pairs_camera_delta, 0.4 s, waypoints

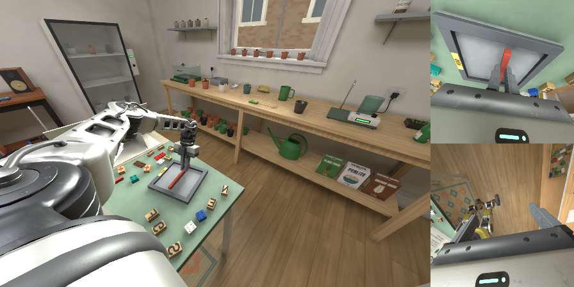R 439 168 -3, 0 81 59, 77 38 -52, 110. L -148 119 691, -15 96 24, 92 23 -31, 11. Base. Head 40 36. Camera 1374, 0 -81 -59

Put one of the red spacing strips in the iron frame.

R: position x=+0 y=+0 z=+0 rotation rx=-0.1 ry=+0.0 rz=+0.0 | L: position x=+0 y=+6 z=+9 grip=-11 | base forward=+0 left=+0 turn_left=+0.0
